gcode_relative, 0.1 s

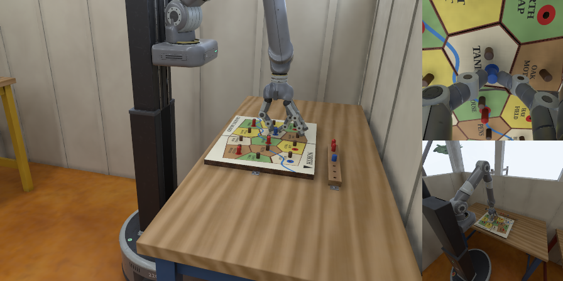R 469 -95 52, 2 -3 -100, 100 -5 3, 10, tips 0 -18 175, 30 105 172, 0 15 178, -30 99 175. Base. Camera 586 -1352 517, -27 88 -39, 96 29 1

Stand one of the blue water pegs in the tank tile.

G91 G1 X-0.1 Y0.0 Z-1.0 A0.0 B0.0 C0.0 S0.0
